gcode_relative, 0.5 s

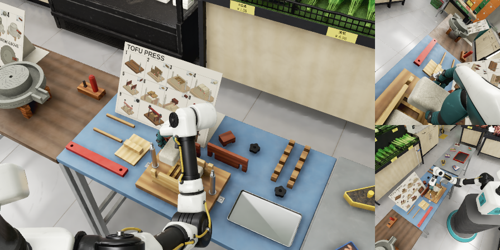R 509 -254 177, 0 0 -100, 48 88 0, 51, tips 15 13 125, 24 79 125, 6 79 125, -10 43 56, -22 42 51. Base. Camera -284 -354 1228, 65 4 -76, 1 -100 -4

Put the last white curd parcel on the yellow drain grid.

G91 G1 X3.0 Y12.5 Z-35.5 A0.2 B-0.3 C-0.5 S36.7
